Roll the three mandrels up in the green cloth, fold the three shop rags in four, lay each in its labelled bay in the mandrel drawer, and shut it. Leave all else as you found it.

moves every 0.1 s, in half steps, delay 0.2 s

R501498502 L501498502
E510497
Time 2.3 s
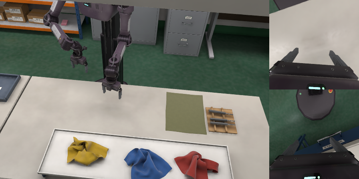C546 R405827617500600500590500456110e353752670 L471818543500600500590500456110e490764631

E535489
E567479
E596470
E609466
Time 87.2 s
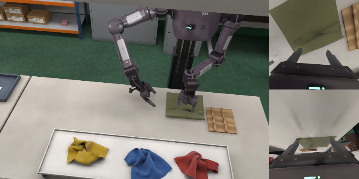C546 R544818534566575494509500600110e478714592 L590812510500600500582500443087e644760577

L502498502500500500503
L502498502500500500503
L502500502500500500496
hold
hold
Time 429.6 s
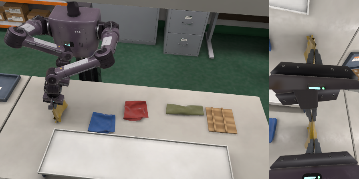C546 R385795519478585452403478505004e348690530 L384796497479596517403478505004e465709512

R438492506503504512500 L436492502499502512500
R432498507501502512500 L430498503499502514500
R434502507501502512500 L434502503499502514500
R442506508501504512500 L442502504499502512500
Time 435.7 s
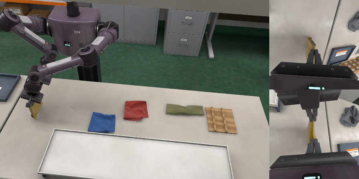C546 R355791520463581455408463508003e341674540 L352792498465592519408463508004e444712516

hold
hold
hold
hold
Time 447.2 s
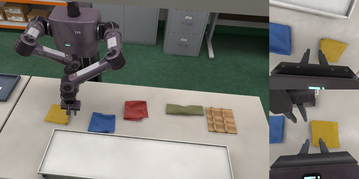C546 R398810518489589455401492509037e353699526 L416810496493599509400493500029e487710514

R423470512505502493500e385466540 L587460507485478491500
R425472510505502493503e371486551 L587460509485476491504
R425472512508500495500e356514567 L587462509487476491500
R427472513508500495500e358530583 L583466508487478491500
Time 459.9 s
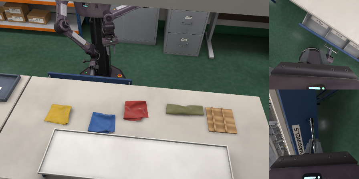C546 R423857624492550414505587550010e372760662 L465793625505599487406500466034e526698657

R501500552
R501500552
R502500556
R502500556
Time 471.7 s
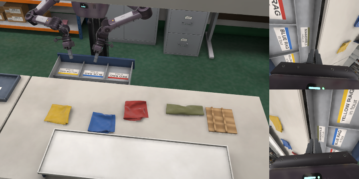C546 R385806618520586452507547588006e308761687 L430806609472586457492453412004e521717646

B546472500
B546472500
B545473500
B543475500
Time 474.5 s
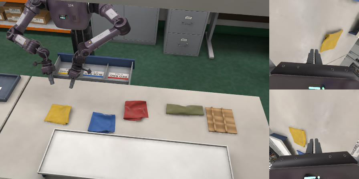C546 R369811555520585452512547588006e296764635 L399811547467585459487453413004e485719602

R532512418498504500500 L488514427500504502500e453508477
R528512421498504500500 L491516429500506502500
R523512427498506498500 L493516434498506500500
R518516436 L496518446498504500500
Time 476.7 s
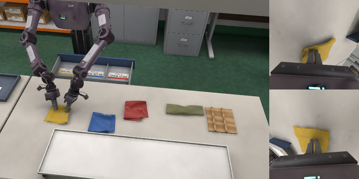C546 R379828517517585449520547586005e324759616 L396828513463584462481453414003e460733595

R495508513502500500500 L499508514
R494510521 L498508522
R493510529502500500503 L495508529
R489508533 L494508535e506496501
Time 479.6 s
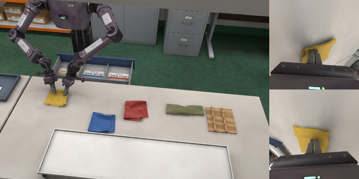C546 R368828556520585451514547587004e293767640 L386828553465584459486452413003e474731598

R487508550500498500500 L487506552502498498500
R485508548502496502500 L487506552502496498500e487504495
R485508546 L487506550
R485508546502498500500 L489506547502498500500
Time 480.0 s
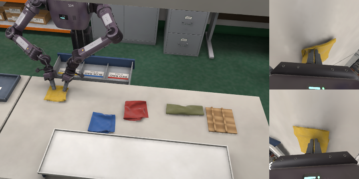C546 R365828567521584451512548587004e287766646 L383828565466585458488452413003e473732598

R485508548502498500500 L491506549
R487508548502496502500 L491508551500498500500
R490508543 L493506545
R492508539 L496506541
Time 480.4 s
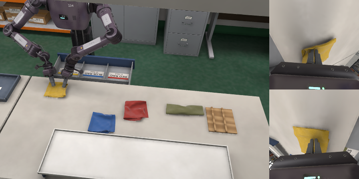C546 R362828575522584451511547587004e281764652 L380828573467584458490452413003e473734598

R492508537 L498506536
R494508535 L496506539502498500500e490506497
R496508537 L498508538
R496506539502498500500 L498508538
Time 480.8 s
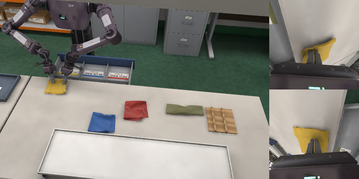C546 R361828582522584451511547587003e278762656 L379828581467584457491452413003e472736598

R496506539 L500506540502500498500
R496508537e487486513 L500506538
R497508530500498502500 L499506530
R496508522 L500506522
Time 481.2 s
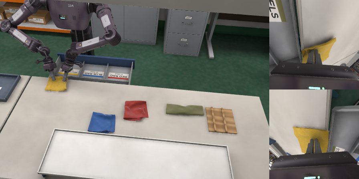C546 R360828590523584452510547588003e275760660 L378828588467584457491452413003e470737598

R497508514 L501506514
R499508508
hold
hold
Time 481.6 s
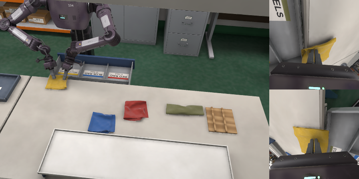C546 R360828592523584451509548587003e274759662 L378828590468584457491452413003e470738599

R498502504 L500500504
R499494506 L500492504500500500500
R501484508500500500500 L503482506
R503474510496500500511 L503474510496500500511
R506476516486500501500 L502478516486500501500
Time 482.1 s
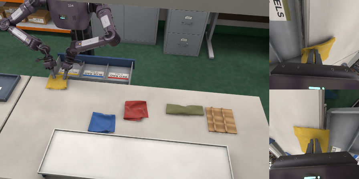C546 R360826593523584451509548587005e273758662 L378826591467584457491452413004e471738599

R506484519476500502522 L504484520476500502523e489492495
R504488524474500503500 L504488524474500503500e479486490
R504488524474500503523 L505490526474500503524
R504490524474500503500 L505492528474500503500
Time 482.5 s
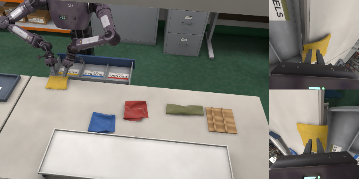C546 R361823597522577440508559580027e271755667 L379823595466577446491440420027e468736597

R505490526472500503500e519532524 L505490526474498503500
R503492528470502503512e525542530 L505492526472498503512
R501496526470502503500e527542525 L505496526472500503500
R502506522474502505503e524536518 L504504520476500502503
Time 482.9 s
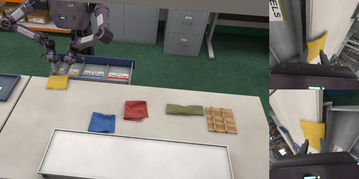C546 R362821602521564426507574567051e273761672 L380821600465564431493425434051e453730593

R504518518480502504500 L504516516482500502500
R503528512486500501504 L505528514488500501504
R505536510488500501500 L505536510490500501500
R505534508490500501500 L503534508490500501500
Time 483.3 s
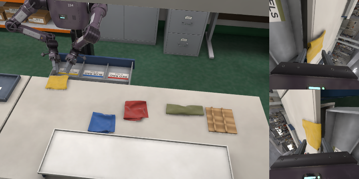C546 R362824606519553417506583555058e278767675 L380824604464553423494416446058e436731594

R503526506494500501500 L503526508492500501500e487542513
R500514504496500500500 L503516508e497530508
R500506502
R502500502500500500505 L502500502500500500505
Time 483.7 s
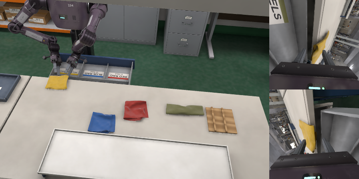C546 R362830607519548414505587550058e281770676 L381830605464548420495413450058e431739597

hold
hold
hold
R502500502500500500497 L502500502500500500505
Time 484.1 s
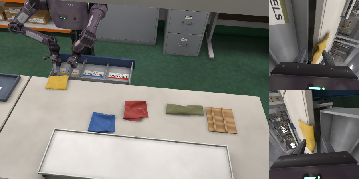C546 R362830607519548415505586550063e281770676 L381830605464548420495413450058e431740597

L502500502500500500497
hold
hold
L502498502500500500507
hold
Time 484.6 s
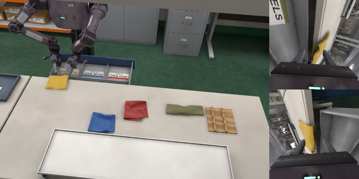C546 R362830607519548415505586550060e281770676 L381830605464548420495413450060e431740597

R504500500
L500500500
hold
R502498502
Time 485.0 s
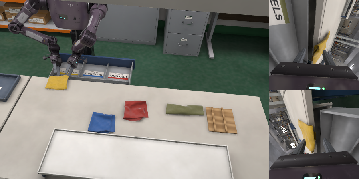C546 R363831607519548415505586550060e281770676 L381830605464548420494413450060e431740597

hold
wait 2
R502500498 L502498496
R501500490 L499500490
R498500484 L498500484
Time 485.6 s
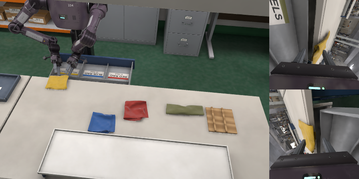C546 R363831606519548415505586550060e281770676 L380830604464548420495413450060e431739597

R498502480500500500503 L498500478500500500503
R496502476 L496502476
R498502478 L496500478
R498500484 L498500482500500500496
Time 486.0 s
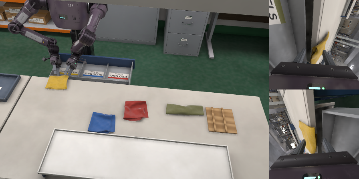C546 R362831601519548415506586550063e281770674 L379831599464548420494414450063e430736596

R499498488498500502486 L499500488498500500486
R499498494 L501500494
R502496498500500500477 L502498498500500500477
hold
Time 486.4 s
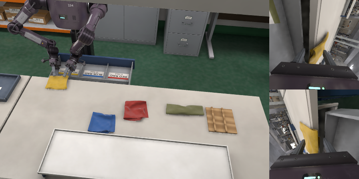C546 R361831599519548414505587550056e281770673 L379831597464548420494413451051e429735596

R502496498500500500481 L502496502500500500487
hold
R500496500500500500491 L502496500500500502490
R500496502
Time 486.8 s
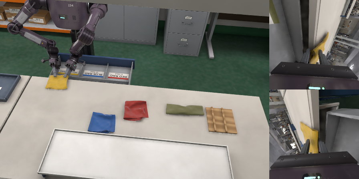C546 R361831598519548414505587550030e280770673 L379830597464548420494413450031e430735596

R502496500500500500490 L502496500500500500490
R502496500 L502496500500500500490
R502496500500500500494 L502496500500500500495
R502496500
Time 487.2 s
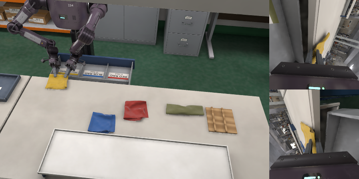C546 R361830598519548415505586550012e280769673 L379830596464548420495413450011e430734596

R500498496 L502498500
hold
hold
R500500496
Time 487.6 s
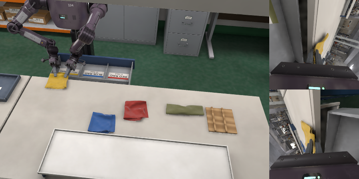C546 R361830598519549415505586550008e280769673 L379829596464548420495413450006e430733596

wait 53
R500496498 L502496504502498500500
R500492504502500500500 L503492508504500500500
R499490510506500499500 L502488516506500499490
R502488520508500499500 L502486522508500499500
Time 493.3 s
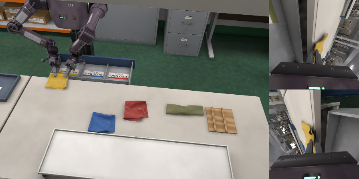C546 R361829599519549415506586551005e279768673 L379829597464549421495414449006e431733595

R503488526512502501500 L503488526512500499500
R501490530516500500500 L503492528516500498500
R501492530518500498490 L503494530518500498500
R501496532518500498500 L501496532518500498500
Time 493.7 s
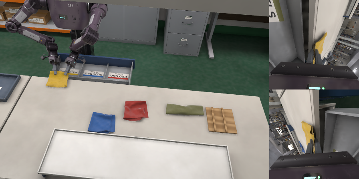C546 R361826604520558421506580560005e277766675 L379826603465558427494420440005e438734594

R500496534520500498500 L503496532518500498500
R500496536520500498500 L503496534520500498500e541518504
R501496534520500498500 L504494536520500498500e545526507
R501494534520500500500 L503494534520500498500e552534513
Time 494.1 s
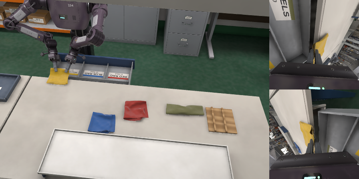C546 R361826611521567429507571570005e273761676 L379826609465567435492429430005e447737594

R501494528516500500500 L503496528516500498500e544532514
R500498520510502499500 L502496520510500499500
R501500510506502499500
L502498504502498500500
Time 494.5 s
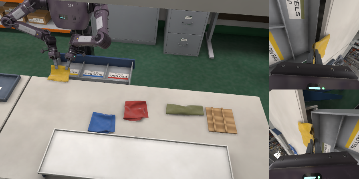C546 R361825617522575438508562578005e271758677 L379825615466575443492438422005e456744597

R500498500
L502500502500500500500
hold
hold
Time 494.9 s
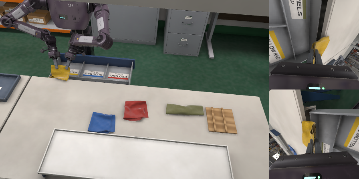C546 R361825617522576439509561579005e271757677 L379825615466576444492438422005e457745598

hold
hold
hold
hold
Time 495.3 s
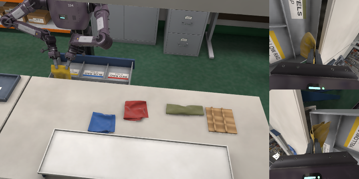C546 R361825617522576438508561579005e271758677 L379825615466576444492438422005e457744597

hold
hold
hold
hold
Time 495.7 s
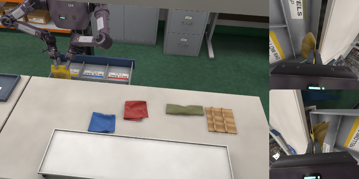C546 R361825617522576438508561578005e271758677 L379825615466576444492438422005e457744597

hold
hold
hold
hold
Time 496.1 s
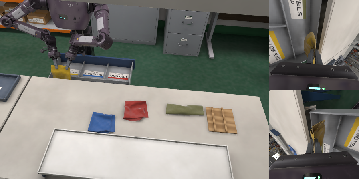C546 R361825617521576438508561579005e271758677 L379825615466576444492438422005e457744597

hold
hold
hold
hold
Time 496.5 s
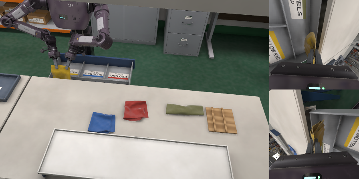C546 R361825617521576438509561579005e271758677 L379825615466576444492438422005e457744597

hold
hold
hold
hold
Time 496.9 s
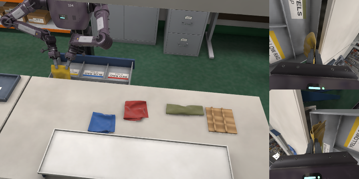C546 R361825617522576438509561579005e271758677 L379825615466576444492438422005e457744597

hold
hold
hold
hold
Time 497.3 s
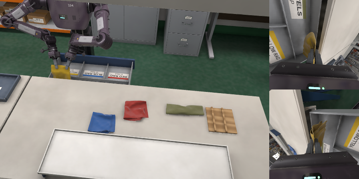C546 R361825617522576438508561579005e271758677 L379825615466576444492438422005e457744597

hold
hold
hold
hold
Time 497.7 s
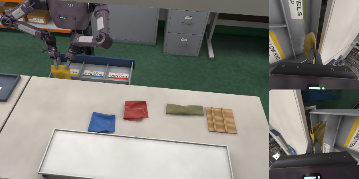C546 R361825617522576438509561579005e271758677 L379825615466576444492438422005e457744597

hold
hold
R503504508504500500500 L503502508504500500500
R504508516510500499500 L503506514510500499500
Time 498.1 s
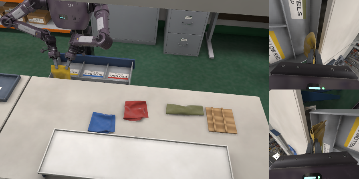C546 R361825617522576438508561579005e271758677 L379825615466576444492438422005e457744597

R504512522516500498500 L504512522516500498500
R505516530520500498500 L505516528520500498500
R503518534522500498500 L503516532522500498500
R503518534522500498500 L503516534522500498500
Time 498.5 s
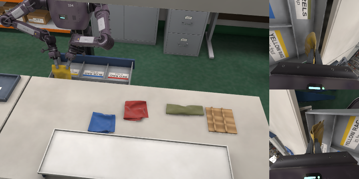C546 R362828622523583449509551586005e269755677 L379828620468583454491449414005e461748600

R504518536522498500500 L506518536522500498500
R506518538522498500500e497494490 L506518536520500498500
R506518538520500498500e501500490 L506518536518500498500
R504520538518500498500 L504518536516500498500
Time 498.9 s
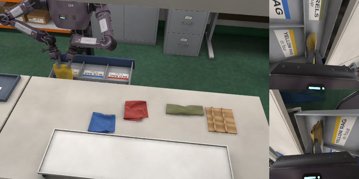C546 R362832629524589462509537593005e268753676 L380832628469590468490463407005e464753603

R504520542518500498500 L504520538518500498500
R506520542518500498500 L506520538518500498500e500506504
R506522542518500498500 L506520538516500498500e500504502
R504522538516500500500 L506520540516500498500e503508506
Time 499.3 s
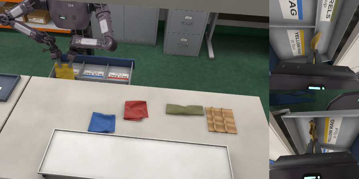C546 R363837637526593474510524597005e269754675 L381837635470593480490476403005e464756604

R506520536514500501500 L506520538516500498500e503510508
R508518535512500499500 L505520534512500499500e503508506
R505518534510500499500 L505518530510500499500e503508506
R503520532510500499500 L505518530510500499500e500510504
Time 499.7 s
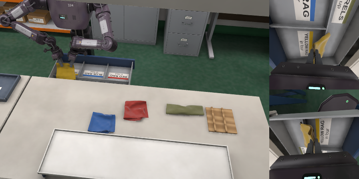C546 R364841644526595483510515598005e270756676 L382841642471595489490485402005e464758606

R503518528510500499500 L505518528508500499500
R503518526508500499500 L505518526508500499500
R503518528508500499500 L505518528508500499500
R503520528508500499500 L505520528508500501500
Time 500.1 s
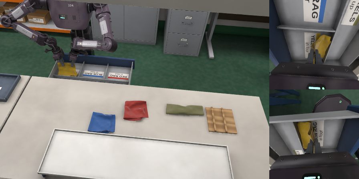C546 R365845650527596490511508599005e271758676 L382845648472596495490492401005e464760607

R503520528508500499500 L505520528508500501500
R503518528508500499500 L505518528510500499500
R503518530508500499500 L505518528510500499500
R501518530508500501500 L505518528508502499500
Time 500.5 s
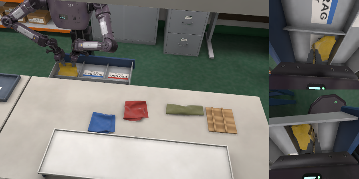C546 R365850656528596496511501599005e272759677 L383850655472596502490499400005e464763609

R503518528508500501500 L505518528508502499500
R503518526508500499500 L507518525508500499500
R500514522508500499500 L506514519506500499500e494504503
R502510516 L506510516504500500500
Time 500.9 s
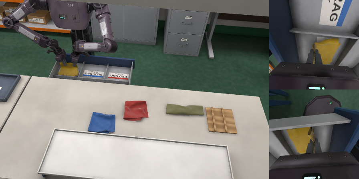C546 R366854662528596501511495599005e273761678 L383854660473596507489505401005e464765611

L503506508
hold
hold
hold
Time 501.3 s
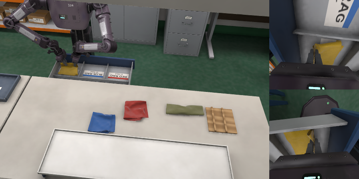C546 R366855663528596503511493599005e274762678 L384855662473596509489506401005e463765611

hold
R501500506 L502500504
R501502510 L503502510
R501502514 L504502516
R500502516 L502502516
R502502516 L501502514
R501502512502500500515 L501502512502500498515
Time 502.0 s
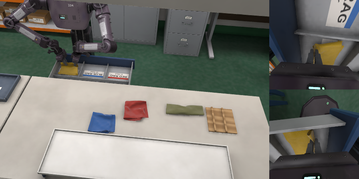C546 R366855665528596503511493599005e273761679 L384855664473596509490506401005e463767612

R501502506502500500505 L503502508502500498505
R500502504500500500508 L502500504500500500509
R502500504
R503500506500500502511 L502500504500500500513
